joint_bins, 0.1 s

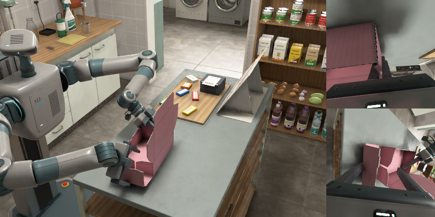R joints 96 45 -92 90 -54 66 -144, 654 -140 66, -2 65 -76, -3 76 65, 126. L joints 97 36 -100 123 -139 83 -81, 686 134 36, 77 1 -64, -5 100 -5, 9. Torso joints 579. Base. Camera 1211 -1043 992, -35 77 -52, 91 41 -1

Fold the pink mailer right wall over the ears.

127 128 131 128 132 128 127 250 128 127 128 127 129 129 127 17 128 128 128 128
